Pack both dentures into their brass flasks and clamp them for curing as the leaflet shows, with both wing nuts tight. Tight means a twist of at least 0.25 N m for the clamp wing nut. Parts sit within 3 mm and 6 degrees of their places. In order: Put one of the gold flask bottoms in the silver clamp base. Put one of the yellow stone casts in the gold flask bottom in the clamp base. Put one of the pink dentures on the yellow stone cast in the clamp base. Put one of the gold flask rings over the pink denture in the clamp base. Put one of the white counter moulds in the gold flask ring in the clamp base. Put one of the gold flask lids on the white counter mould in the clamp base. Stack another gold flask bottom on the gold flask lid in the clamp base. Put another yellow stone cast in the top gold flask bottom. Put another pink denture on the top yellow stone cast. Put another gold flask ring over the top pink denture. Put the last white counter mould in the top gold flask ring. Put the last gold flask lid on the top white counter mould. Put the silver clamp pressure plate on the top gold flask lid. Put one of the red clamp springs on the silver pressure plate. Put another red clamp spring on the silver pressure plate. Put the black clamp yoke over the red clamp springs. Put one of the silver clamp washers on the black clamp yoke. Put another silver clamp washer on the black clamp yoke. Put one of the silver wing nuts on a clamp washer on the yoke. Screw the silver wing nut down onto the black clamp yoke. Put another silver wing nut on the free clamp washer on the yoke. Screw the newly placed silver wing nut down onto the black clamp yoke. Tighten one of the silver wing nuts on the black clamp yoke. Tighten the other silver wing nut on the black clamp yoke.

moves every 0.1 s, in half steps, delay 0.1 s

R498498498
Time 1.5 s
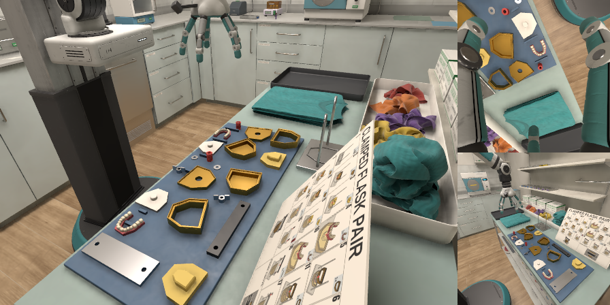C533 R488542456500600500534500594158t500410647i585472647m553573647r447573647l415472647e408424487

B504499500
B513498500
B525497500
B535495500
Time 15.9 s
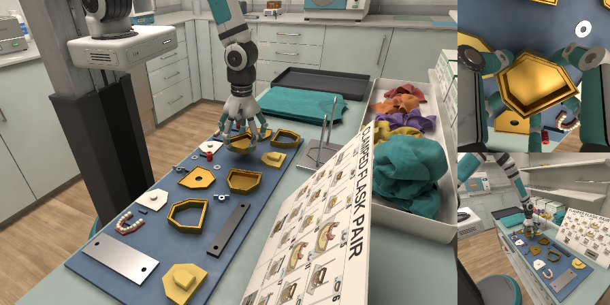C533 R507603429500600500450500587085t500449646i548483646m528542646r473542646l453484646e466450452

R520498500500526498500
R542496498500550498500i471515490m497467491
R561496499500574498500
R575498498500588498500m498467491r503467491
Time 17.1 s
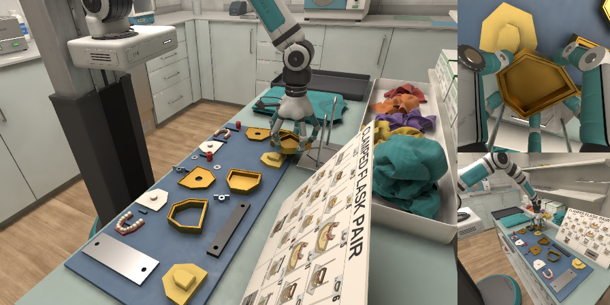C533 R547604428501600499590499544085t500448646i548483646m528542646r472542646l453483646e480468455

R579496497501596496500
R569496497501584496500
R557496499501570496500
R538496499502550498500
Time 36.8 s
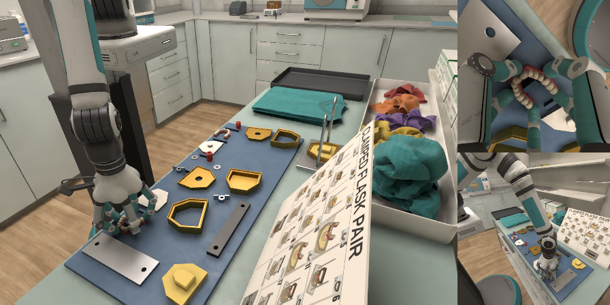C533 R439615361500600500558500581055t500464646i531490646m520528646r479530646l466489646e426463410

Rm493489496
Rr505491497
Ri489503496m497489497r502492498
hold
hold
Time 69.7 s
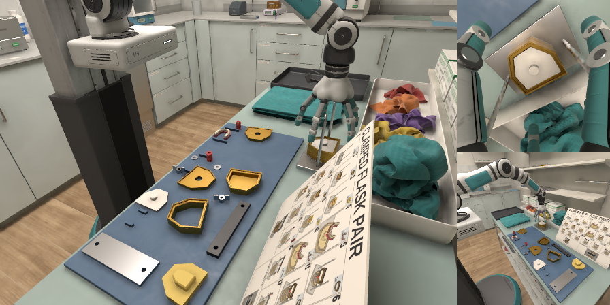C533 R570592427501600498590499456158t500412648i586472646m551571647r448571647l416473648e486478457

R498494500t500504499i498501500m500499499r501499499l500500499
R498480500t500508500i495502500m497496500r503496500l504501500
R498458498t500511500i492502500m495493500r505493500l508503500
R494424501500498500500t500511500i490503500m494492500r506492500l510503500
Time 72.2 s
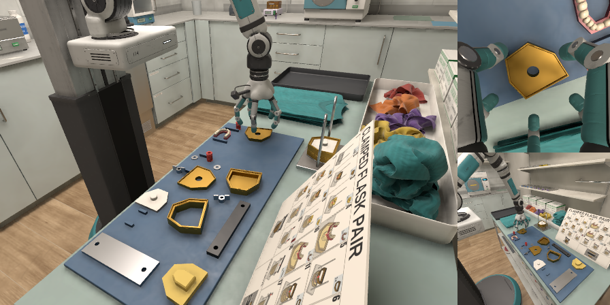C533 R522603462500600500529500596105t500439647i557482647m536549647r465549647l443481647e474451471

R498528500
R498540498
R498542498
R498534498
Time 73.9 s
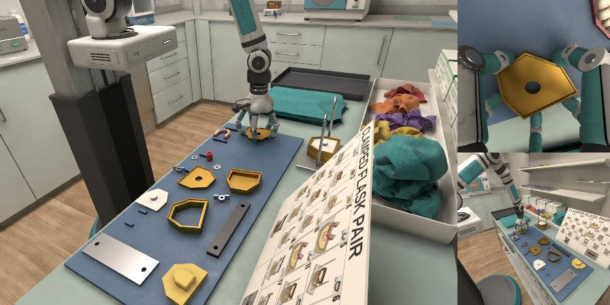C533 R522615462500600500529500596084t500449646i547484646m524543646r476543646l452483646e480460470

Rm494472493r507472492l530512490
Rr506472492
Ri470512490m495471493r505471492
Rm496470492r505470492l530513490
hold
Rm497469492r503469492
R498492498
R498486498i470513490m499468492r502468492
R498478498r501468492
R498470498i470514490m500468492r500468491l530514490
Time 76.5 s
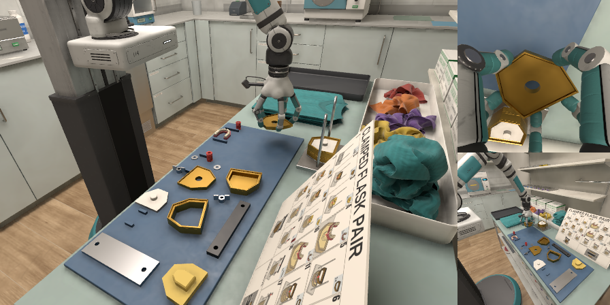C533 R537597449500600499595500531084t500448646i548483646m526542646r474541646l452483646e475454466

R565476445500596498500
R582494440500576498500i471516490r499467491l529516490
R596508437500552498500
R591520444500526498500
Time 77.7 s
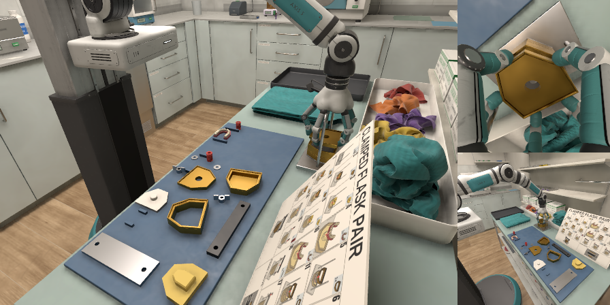C533 R571599426500600499588500453084t500448646i548483646m526542646r474541646l452483646e487484456

R496506499493500483500
R494508501493500487500
R496510501
R496506501
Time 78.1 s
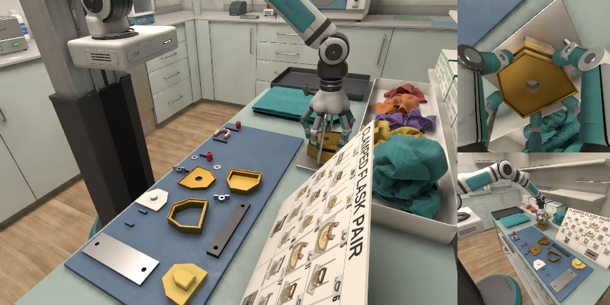C533 R571601426508600496588491453084t500448646i548483646m526542646r474541646l452483646e486480456

R494500501
R496496501503500506500
R498498500506500511500
R500502498507500513500
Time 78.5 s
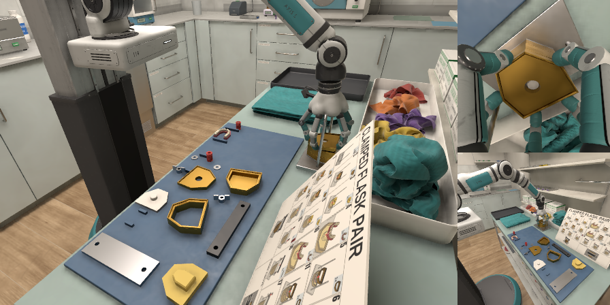C533 R570603427507600496588492453084t500448646i548483646m526542646r474541646l452483646e487481456

R500502498506500509500i471517489m500467491
R500500498
R500496498
R500496498500500500500
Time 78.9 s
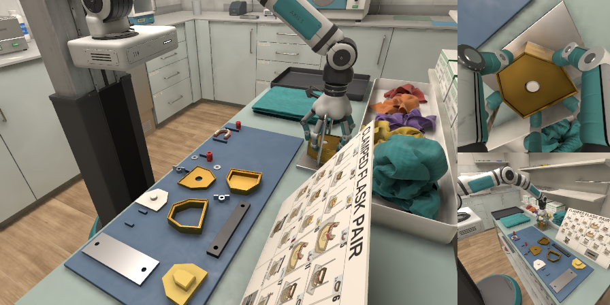C533 R570604426500600500588500453084t500448646i548483646m526542646r474541646l452483646e488487455

R500496500
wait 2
R498498498t500518496i478513493m497475494r503474493l523511493
R498496498t500506499i492505499m498492499r502492499l508504499
Rt500499500i500500501m501500500r499500500l499500500
Ri501500500m501500500r499501500
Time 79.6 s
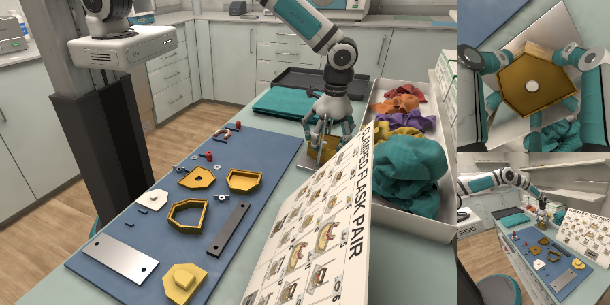C533 R571604426500600500588500453085t500447646i549482647m526543646r474542646l451482647e488488455

Rm501500500
R498494500t500500499i500501499m501500500r499500500l500501500
R498486500t500498500i502500500m503502500r497502500l498500500
R496476501t500494500i507499500m507506500r493506500l493499500
R487470505t500493500i508499500m508506500r492506500l492499500
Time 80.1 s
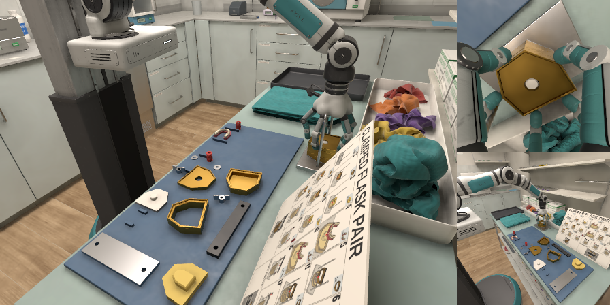C533 R571602426500600500588500453090t500444646i551482646m528544646r472544646l449482647e488487455

R474470511t500499500i502501500m504501500r496501500l498501500
R448476526t500499500i502500500m503501500r497501500l498500500
R422484539i501500500r498501500l499500500
R398490544500494500500
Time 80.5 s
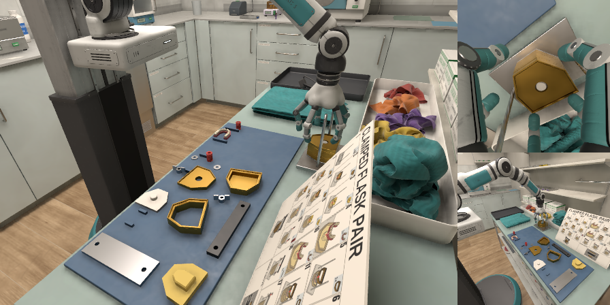C533 R563597430500600500588500453101t500441646i556482647m534548646r466548646l444481647e485477457

R385496538500484502500m501501500
R385502507500460502500l499500500
R398506468500436502500i501500500
R417506438500420502500
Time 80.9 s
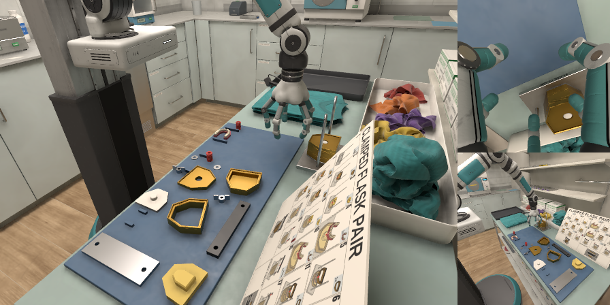C533 R540597435500600499596500473104t500440646i557481647m535549646r465549646l443481647e477459459

R431508426500416502500
R438508422500414500500
R440508422500414500500
R440506422500414500500
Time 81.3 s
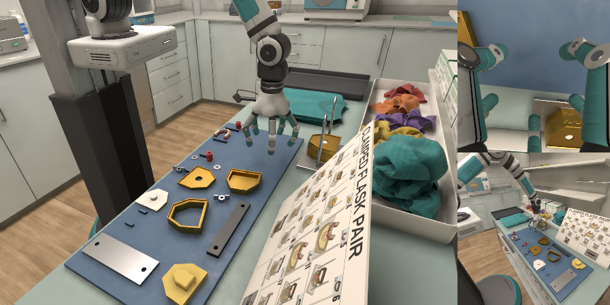C533 R526599419500600500594500535104t500440646i557482647m535549646r465549646l443481647e470456451

R440506422500416502500
R441506424498418500500
R446506431498422500500
R454504441498432500500
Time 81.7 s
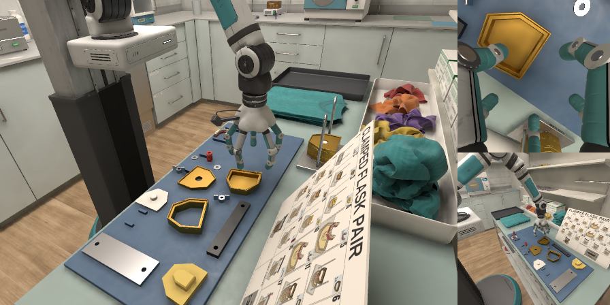C533 R513601403500600500556500583104t500440646i557482647m535549646r465549646l443481647e465456441

R468504459500452500500
R481502475500472500500
R490498490498488500500
hold
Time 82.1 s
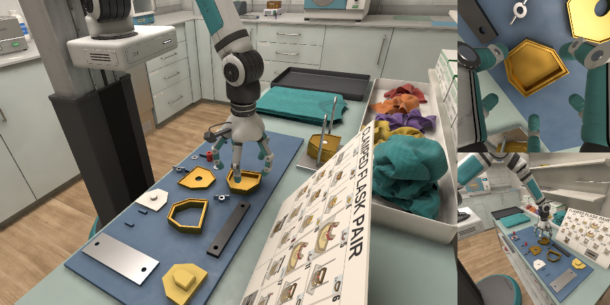C533 R507602395500600500528500596104t500440646i557482647m535549646r465549646l443481647e461457435

hold
R500498500
R500502500
R498514498
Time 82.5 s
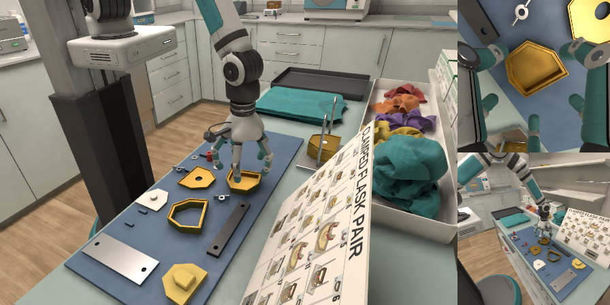C533 R507601395500600500527500596104t500440646i557482647m535549646r465549646l443481647e461457436

R495528497
R495540497
R496544499
R498534500
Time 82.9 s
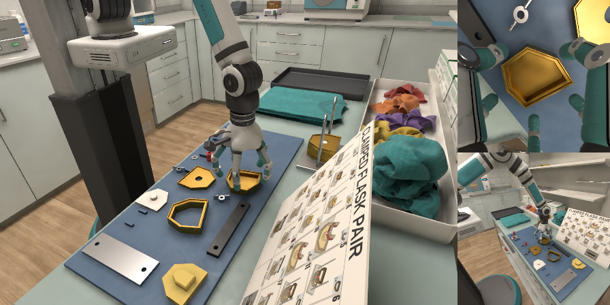C533 R507608394500600500528500596104t500440646i557482647m535549646r465549646l443481647e463461434

R498518500t500502500i498501500m499498500r501498500l502501500
R498508502t500505500i495501500m497495500r503496500l505502500
hold
Rt500505500i495501500m497496500r503496500l505502500
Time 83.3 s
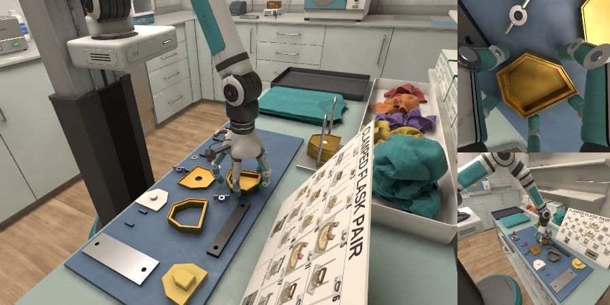C533 R507613394500600500528500596099t500443646i555482647m534546646r466547646l445482647e464465432

Rt500505500i495502500m500500501r503496500l505501500
Rt500505500i495502500r503496500l505501500
Rt500505500i495502500r499500500l505501500
Rt500499500i500501500r499500500l505502500
Rt500505499i492503499m495493499r505492499l508503499
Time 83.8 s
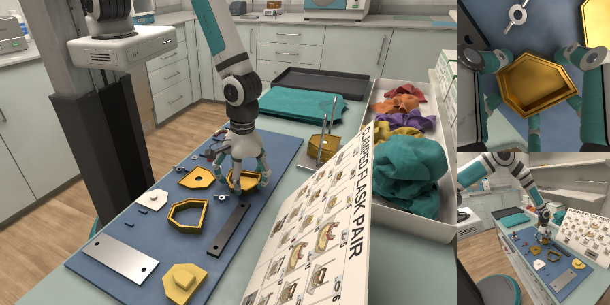C533 R507613394500600500528500596093t500448646i550484647m533546647r468545646l450484647e465465432

Rt500514497i480506495m487482495r513480495l519506495
Rt500523494i469509490m481473491r520472490l530510490
Rt500523494i468510489m483474491r519472490l531511489
Ri469511490m487475493r514473492l530511490
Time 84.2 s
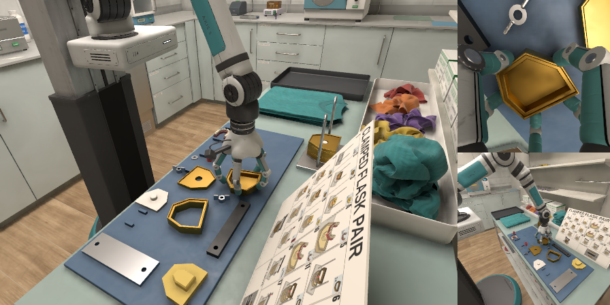C533 R507613394500600500528500596085t500449646i548483646m526543646r475543645l453483646e465465432

Rt500523494m492475494r508473493l530512490
Rm494474494r506472493
Rm494473494r505471493
hold
Rm496472493r504470492
hold
R498492498i470512490m497471493r503469492
R498486498
R500478500m498471493r502468492l530513490
R500470502
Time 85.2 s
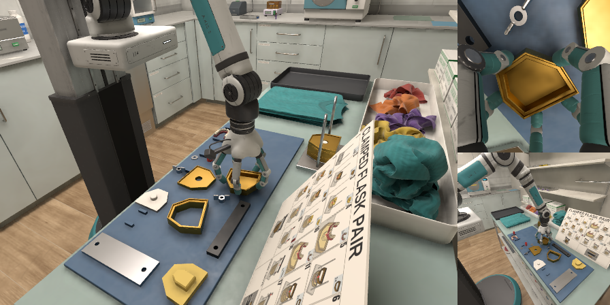C533 R507612394500600500528500596084t500449646i548483646m526543646r475542646l453483646e464464432

R498462500t500523494i470513490m500470493r500468492
R498458500
R500464500m501470493r499467491l530514489
R498476502
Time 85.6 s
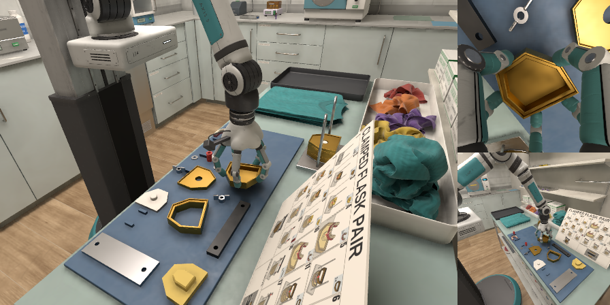C533 R507605394500600500528500596084t500449646i548483646m526542646r475542646l453483646e462460434

R498486500m502470493r499467491l530515489
hold
hold
hold
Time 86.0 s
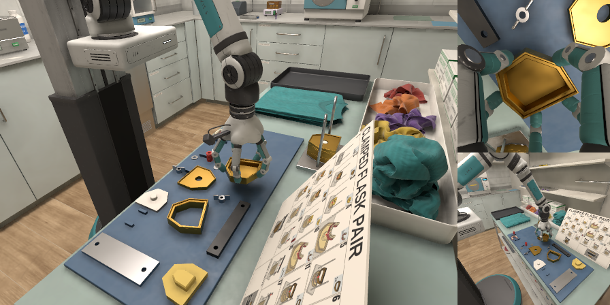C533 R507603394500600500528500596084t500449646i548483646m527542646r474542646l453483646e461458435

hold
hold
R498496502
R499496504
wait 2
R500494502
R506494511500510500500
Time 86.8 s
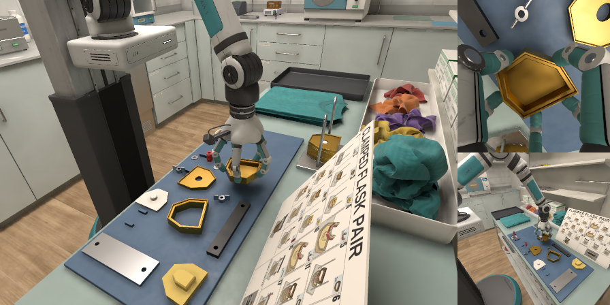C533 R507603394500600500528500596084t500449646i548483646m527542646r474542646l453483646e461458435

R517492525500526500500
R533488547500550500500
R547486566500570500500
R555484577500580498500
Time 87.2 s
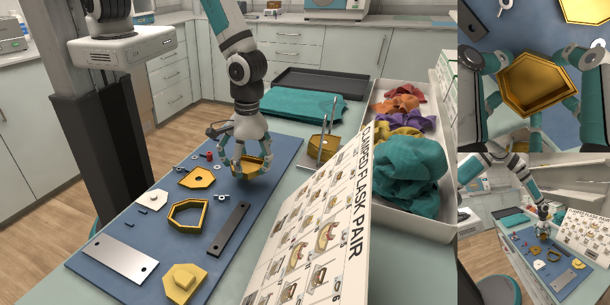C533 R511602400500600500546500589084t500448646i548483646m527542646r474542646l453483646e463457438

R555484577500582498500
R555484577502584498500
R555486577502584500500
R555484577502584500500
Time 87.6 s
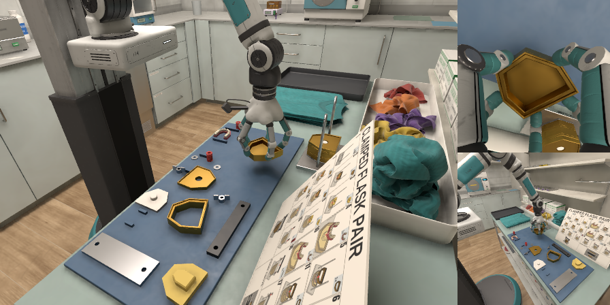C533 R523600416500600499589500546084t500448646i548483646m527542646r474542646l453483646e469456448

R555484577502584498500
R562486570502582498500
R578486556502578498500
R593488531502566500500
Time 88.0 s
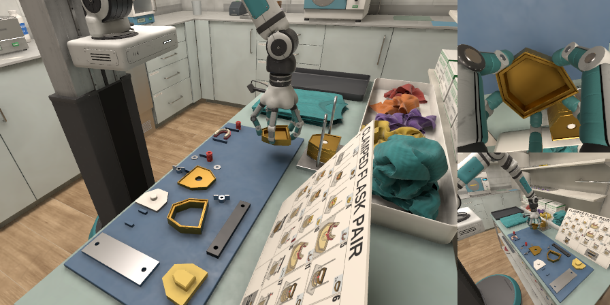C533 R536597432501600500599499486084t500448646i548483646m527542646r474542646l453483646e474457457

R608490492500542500500
R609492463500520498500
R595494454
R572494460
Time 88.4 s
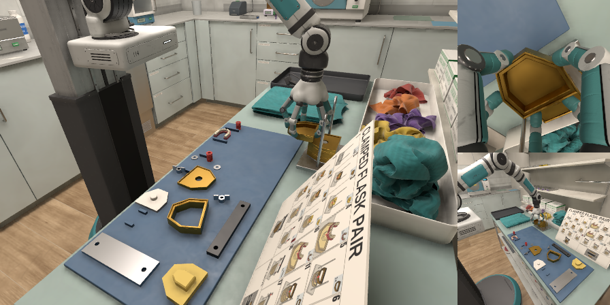C533 R559596433500600499589500454084t500448646i548483646m527542646r474542646l453483646e483469458

R547494471
R525494483m501469492l529516489
R509494492
hold
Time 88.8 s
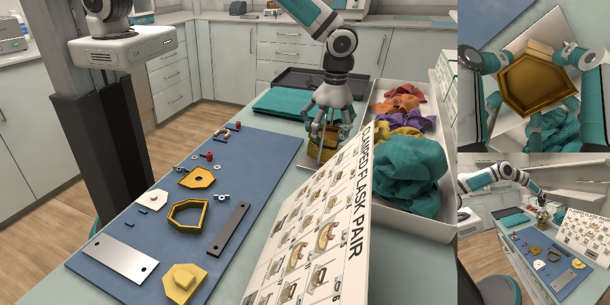C533 R570596427501600500589499453084t500448646i548483646m527542646r474542646l452483646e487481456

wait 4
R498494498
hold
hold
R496496499496500491500
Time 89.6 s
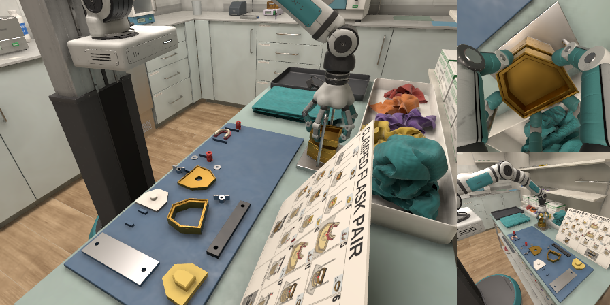C533 R571596426501600499589499454084t500448646i548483646m528542646r474542646l452483646e487481456

R496496501491502483500
R494502501
R496508501497500496500
R494508501i471515490l530515489
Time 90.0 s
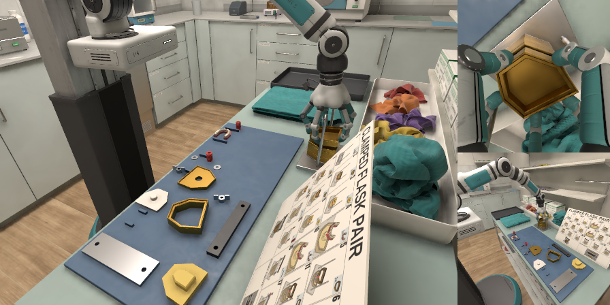C533 R570597426508600495588490453084t500448646i548482646m528542646r474542646l452483646e485477457

R492498501
R494496501503500506500
R498500498506500511500
R502502498506500511500
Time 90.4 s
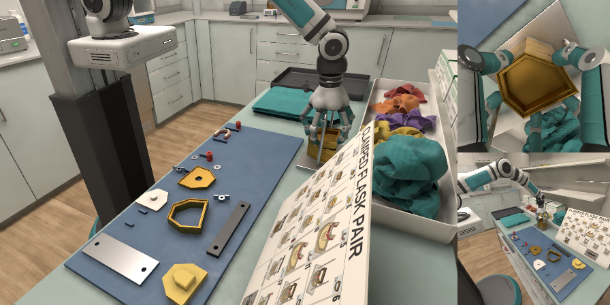C533 R570599427506600496588493453084t500448646i548483646m528542646r474542646l452483646e486478457

R502502498506500509500
hold
R500498498
hold
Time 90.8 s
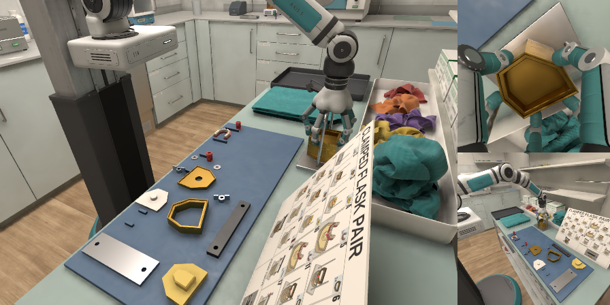C533 R570600426500600500588500453084t500448646i548483646m528542646r474542646l453483646e487484456

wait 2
R498500498t500512498i485508497m499484498r504485497l516508497
R498498498t500501500i499500500m500500501r500500501l501500500
Rt500499500i501500500m501500500r499500500l499500500
Rm501500500r498500500
R498498500t500499500m501500500l499500500
R498496500i500501500m501500500r498500500
R498486500t500496500i504499500m504504500r496503500l495499500
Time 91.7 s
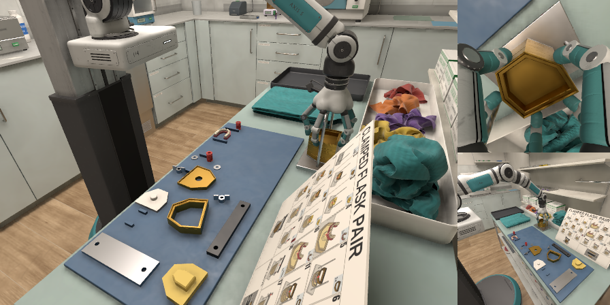C533 R571599426501600500588499453089t500446646i550481646m528544647r474544646l450482646e487484456

R498476498t500493500i508499500m507506500r492506500l492499500
R494466501t500494500m507505500r492505500
R487460505500498500500t500498500i504500500m504502500r495503500l496500500
R465446517500496500500r498500500
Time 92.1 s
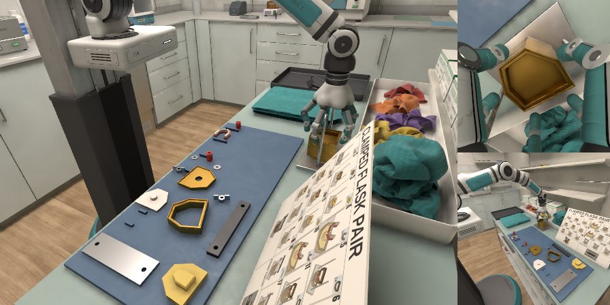C533 R570595426501600500588499453102t500440646i556481646m534548647r467548646l444481647e487481456

R437436530500492500500t500502500i498501500m499498500r501498500l502501500
R413442533500490500500t500505500i495502500m497496500r503495500l505502500
R401458523500488502500t500508500i492503500m495493500r505492500l508503500
R400480486500486502500t500511500i490504500m494491500r506491500l510504500
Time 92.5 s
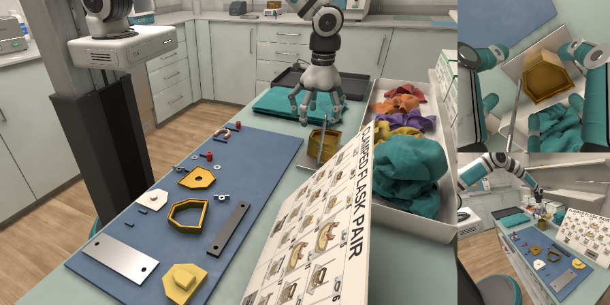C533 R559584432501600499591498458100t500441646i555481646m534547647r466547646l444482647e479462459

R408496444500486502500t500511500i489504500m493490500r507490500l511504500
R418508412502486502500t500512500i489504500m493490500r507490500l511504500
R426514398502488502500t500511500i489504500m493490500r507491500l512504500
R429518393500488502500t500512500i489504500m493490500r507491500l512504500
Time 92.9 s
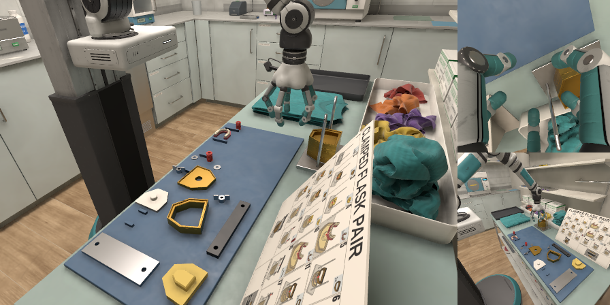C533 R539582423501600500594499467075t500454647i544486646m527537647r474536646l456486647e469452455

R431520391498488500500t500502499i497501499m497497499r502497499l503501499
R432518391498488500500t500509497i487504496m492489496r508489496l513504496
R431518393500488500500t500502500i499500500m499498500r500499500l502500500
R431518393500488500500i498501501m499498501r501498501l503501501
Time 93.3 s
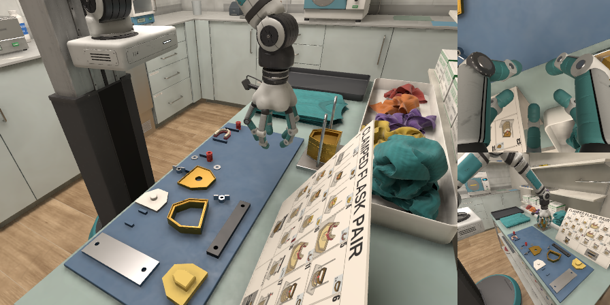C533 R524586399501600500597499476055t500464646i534489645m521529646r480528645l466489646e464454443

R431518393498488502500t500499501i500500501m499499501r500500501l501500501
R433518393498486502500t500509497i486505495m491488495r509488495l514505495
R433518393498486500500t500501500i499500500m500501500r500500501l500500501
R431518393498488500500t500505499i493502498m496494498r504495498l507502498
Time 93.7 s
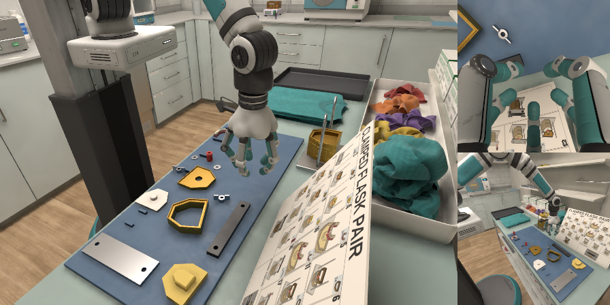C533 R510591376500600501599500486045t500468646i530491645m517524646r482524645l472491645e458459430

R431518393498488500500t500496502i507498503m505507503r495506503l492498503
R433518395498488500500
R433518395500488500500
R431518395500488500500
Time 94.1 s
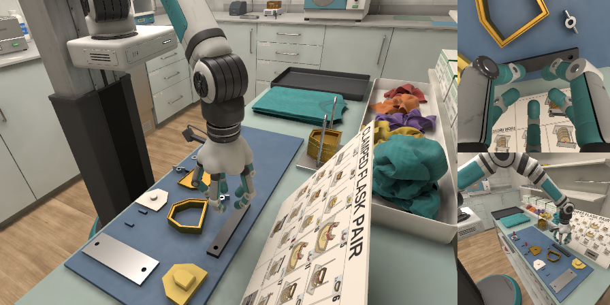C533 R495595353500600500600500495045t500469646i529491646m518524646r482524646l471491646e451468418

R434518397498488500500l499499500
R442514409498490500500r500501500
R451512424498492500500
R466508447498494498500
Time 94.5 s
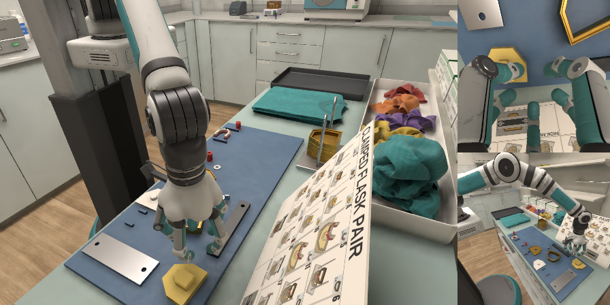C533 R482599331500600501600500504049t500467646i531490646m519527647r481526646l469490647e444482408

R478504470
R490498488498498500500
hold
hold
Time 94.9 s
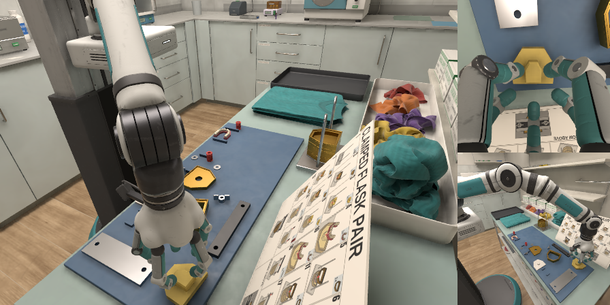C533 R476601322500600501600500507050t500467646i531490646m520527647r481527646l469490647e441489404

hold
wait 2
R501498504
R501498506
hold
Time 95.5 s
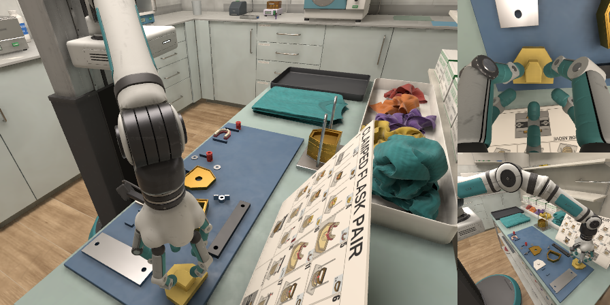C533 R476601322500600500600500507050t500467646i531490646m520527647r481527646l469490647e441489404

hold
hold
R498510500
R497526496500502500500
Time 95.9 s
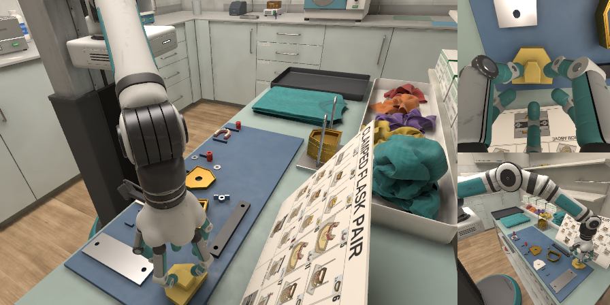C533 R477601323500600500600500507050t500467646i531490646m520527647r481527646l469490647e441488404

R498540498
R500542500
R500532502
R500520502t500501500i499500500m499498500r501499500l502501500
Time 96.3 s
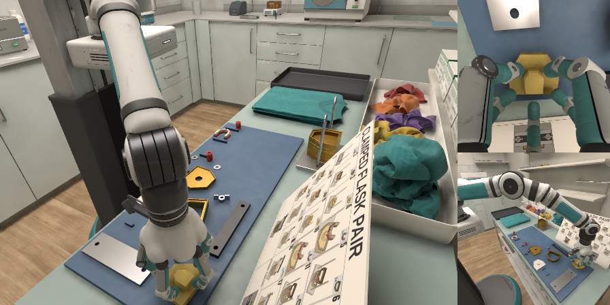C533 R477610322500600501600500506050t500467646i531490646m520527647r481527646l469490647e442495403

R498508502t500505500i496501500m497496500r503496500l505502500
R498504502
Rt500505500i496501500m497496500r503496500l505502500
Rt500505500i496501500m497496500r503496500l505502500
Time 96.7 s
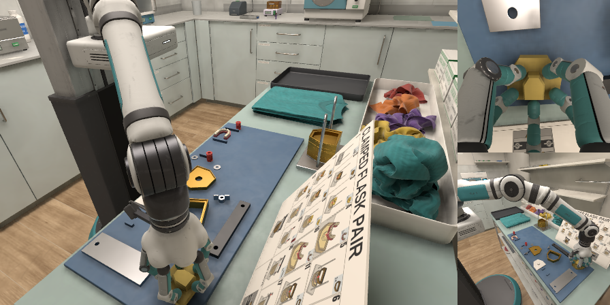C533 R477612322500600500600500506042t500472646i528491646m517524647r483524647l472491647e442498403

Rt500505500i496501500m497496500r503496500l505502500
Rt500505500i496501500m497495500r503496500l505502500
Rt500499500i495501500m496495500r503496500l505501500
Ri495501500m496495500r500499500l505501500
